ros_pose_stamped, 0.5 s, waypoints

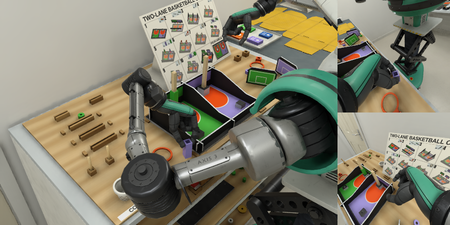R 502 -214 196, -22 60 -77, 94 34 0, 28, tips 15 17 124, 15 76 125, 6 44 74, -10 40 66, -22 40 59. L 326 210 87, -42 15 -89, 35 94 -1, 6, tips 15 -31 124, 16 -61 126, 7 -44 66, -10 -41 58, -21 -40 53. Base. Camera -109 700 707, 57 -54 -62, -69 -72 0
right_pose: {position: {x: 0.5016, y: -0.2137, z: 0.1964}, orientation: {x: -0.538, y: -0.771, z: -0.196, w: 0.278}}
right_gripper: {position: 0.0278}
right_thumb: {thumb_x: 0.0155, thumb_y: 0.0171, thumb_z: 0.1243}
right_index: {index_x: 0.0152, index_y: 0.0763, index_z: 0.1252}
right_middle: {middle_x: 0.0065, middle_y: 0.0435, middle_z: 0.0744}
right_ring: {ring_x: -0.0102, ring_y: 0.0405, ring_z: 0.0657}
right_little: {little_x: -0.0217, little_y: 0.0396, little_z: 0.0592}
left_pose: {position: {x: 0.3264, y: 0.2102, z: 0.0866}, orientation: {x: -0.174, y: -0.957, z: -0.038, w: 0.228}}
left_gripper: {position: 0.0061}
left_thumb: {thumb_x: 0.0153, thumb_y: -0.0314, thumb_z: 0.1244}
left_index: {index_x: 0.0158, index_y: -0.0615, index_z: 0.1255}
left_middle: {middle_x: 0.0068, middle_y: -0.0436, middle_z: 0.0661}
left_ring: {ring_x: -0.0098, ring_y: -0.0406, ring_z: 0.0584}
left_little: {little_x: -0.0211, little_y: -0.0399, little_z: 0.0529}
base: {forward: 0.0000, left: 0.0000, turn_left: 0.000}

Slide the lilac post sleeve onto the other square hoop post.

right_pose: {position: {x: 0.5016, y: -0.2138, z: 0.1963}, orientation: {x: -0.538, y: -0.771, z: -0.196, w: 0.278}}
right_middle: {middle_x: 0.0057, middle_y: 0.0435, middle_z: 0.0745}
right_ring: {ring_x: -0.0103, ring_y: 0.0409, ring_z: 0.0654}
right_little: {little_x: -0.0213, little_y: 0.0395, little_z: 0.0586}
left_pose: {position: {x: 0.3575, y: 0.1777, z: 0.1578}, orientation: {x: -0.136, y: -0.964, z: -0.028, w: 0.229}}
left_gripper: {position: 0.0000}
left_thumb: {thumb_x: 0.0162, thumb_y: -0.0416, thumb_z: 0.1216}
left_index: {index_x: 0.0171, index_y: -0.0515, index_z: 0.1226}
left_middle: {middle_x: 0.0068, middle_y: -0.0446, middle_z: 0.0631}
left_ring: {ring_x: -0.0099, ring_y: -0.0414, ring_z: 0.0568}
left_little: {little_x: -0.0209, little_y: -0.0404, little_z: 0.0521}
base: {forward: 0.0001, left: -0.0002, turn_left: 0.000}
